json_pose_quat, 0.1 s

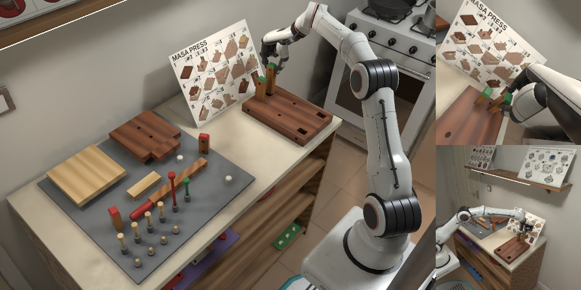R 750 -341 172, 1 0 -100, 100 4 1, 16, tips 21 40 176, 21 91 178, 9 64 89, -15 61 80, -31 59 72. Base. Camera -50 762 1070, 50 -50 -71, -70 -71 1
{"arm": {"position": [0.750, -0.341, 0.172], "rotation": [0.001, 0.694, 0.720, 0.003], "gripper": 0.016, "thumb": [0.021, 0.040, 0.176], "index": [0.021, 0.091, 0.178], "middle": [0.009, 0.064, 0.089], "ring": [-0.015, 0.061, 0.080], "little": [-0.031, 0.059, 0.072]}, "base": [0.000, 0.000, 0.000]}

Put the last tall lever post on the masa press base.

{"arm": {"position": [0.750, -0.340, 0.171], "rotation": [-0.002, 0.697, 0.717, 0.003], "gripper": 0.001, "thumb": [0.023, 0.064, 0.169], "index": [0.025, 0.067, 0.170], "ring": [-0.015, 0.061, 0.079], "little": [-0.030, 0.059, 0.073]}}
